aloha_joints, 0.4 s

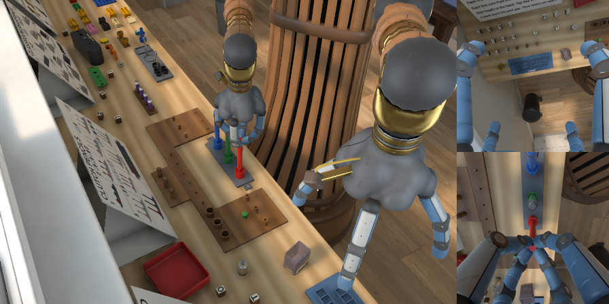R joints -37 3 10 99 -1 -101 -74, 508 -25 163, 0 0 -100, -19 98 0, 9, tips 0 -15 178, 15 -1 178, 1 14 178, -14 0 178. L joints 7 51 3 62 -2 -113 80, 848 360 440, 0 0 -100, 0 -100 0, 195, tips 0 110 179, 110 0 179, 0 -110 179, -110 0 179. Torso joints 593. Camera 1302 361 1020, -61 -33 -72, -45 89 -2
[0.128, 0.898, 0.049, 1.075, -0.042, -1.969, 1.396, 1.00, 0.000, 0.110, 0.179, 0.110, 0.000, 0.179, 0.000, -0.110, 0.179, -0.110, 0.000, 0.179, -0.643, 0.045, 0.179, 1.728, -0.011, -1.767, -1.297, 0.05, 0.000, -0.015, 0.178, 0.015, -0.001, 0.178, 0.001, 0.014, 0.178, -0.014, 0.000, 0.178, 0.593]

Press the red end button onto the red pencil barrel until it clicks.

[0.128, 0.900, 0.049, 1.070, -0.043, -1.967, 1.396, 1.00, 0.000, 0.110, 0.179, 0.110, 0.000, 0.179, 0.000, -0.110, 0.179, -0.110, 0.000, 0.179, -0.641, 0.045, 0.179, 1.718, -0.011, -1.756, -1.298, 0.00, 0.000, -0.005, 0.172, -0.001, 0.000, 0.169, 0.000, -0.003, 0.168, 0.003, 0.000, 0.168, 0.592]
